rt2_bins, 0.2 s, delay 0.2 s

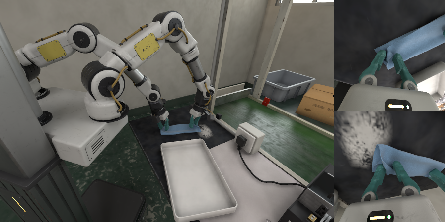R 352 -430 24, -10 19 -98, -87 47 18, 16. L 286 -295 23, 10 -22 -97, -21 -96 19, 16. Camera -322 -505 522, 81 26 -53, 31 -95 0

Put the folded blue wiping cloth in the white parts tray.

0 139 118 133 128 128 128 199 128 143 133 128 128 128 199
